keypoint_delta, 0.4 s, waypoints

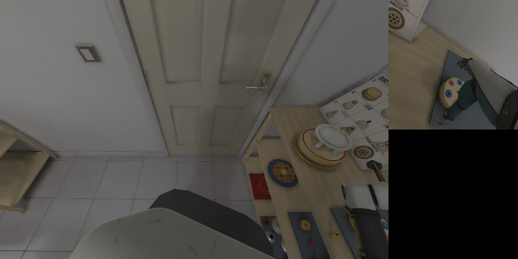R 664 603 88, 10 99 3, 98 -10 -17, 96, tips 15 -27 114, 21 120 115, 4 121 116, -13 122 112, -28 117 92. Base. Camera 696, 0 80 60, 100 0 0

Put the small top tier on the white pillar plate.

R521511454478491509472514480t500500500i500500500m500500500r500500500l500501499 B500500500
